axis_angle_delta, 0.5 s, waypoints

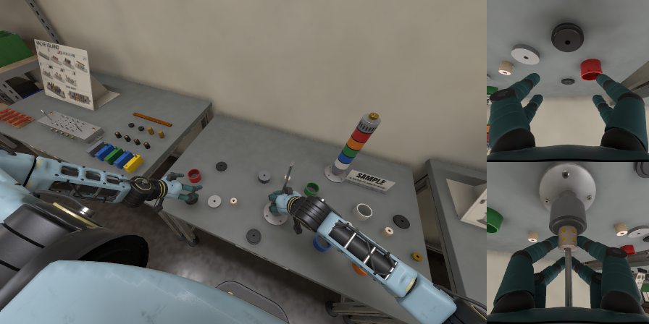R 463 46 109, 47 42 -78, -67 75 0, 19, tips 18 -17 131, 19 18 130, -19 5 130, -19 -5 130. L 379 384 96, 66 -12 -74, 17 98 0, 80, tips 18 49 131, 19 -48 131, -19 -48 131, -19 48 131. Base. Camera 122 33 710, 57 26 -78, 41 -91 0

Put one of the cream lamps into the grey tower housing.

right position: 0.0 0.0 0.0; gripper: 5.3; thumb: 0.0 -2.1 0.0; index: 0.0 2.2 0.0; middle: 0.0 2.8 0.0; ring: 0.0 -2.8 0.0
left gripper: 8.1; index: 0.0 0.0 0.0; middle: 0.0 0.0 0.0; ring: 0.0 0.0 0.0
base: 0.0 0.0 0.0
